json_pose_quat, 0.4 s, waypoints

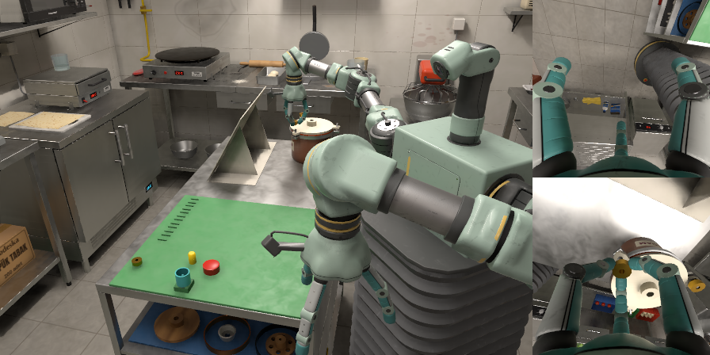R 46 -798 191, 0 0 -100, -72 -70 0, 23, tips 0 -18 146, 17 10 146, -17 10 146. L 490 235 303, 0 0 -100, 0 -100 0, 142, tips 0 82 147, 71 -41 147, -71 -41 147. Base. Camera 753 643 779, -33 -82 -46, -92 39 -3
{"right": {"position": [0.046, -0.798, 0.191], "rotation": [0.001, -0.921, 0.389, 0.000], "gripper": 0.023, "thumb": [0.000, -0.018, 0.146], "index": [0.017, 0.010, 0.146], "middle": [-0.017, 0.010, 0.146]}, "left": {"position": [0.490, 0.235, 0.303], "rotation": [0.000, 1.000, 0.000, 0.000], "gripper": 0.142, "thumb": [0.000, 0.082, 0.147], "index": [0.071, -0.041, 0.147], "middle": [-0.071, -0.041, 0.147]}, "base": [0.000, 0.000, 0.000]}

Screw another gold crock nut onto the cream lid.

{"right": {"position": [0.047, -0.798, 0.186], "gripper": 0.008, "thumb": [0.000, -0.010, 0.143], "index": [0.007, 0.003, 0.141], "middle": [-0.005, 0.005, 0.141]}, "left": {"rotation": [0.001, 1.000, 0.000, 0.000]}}
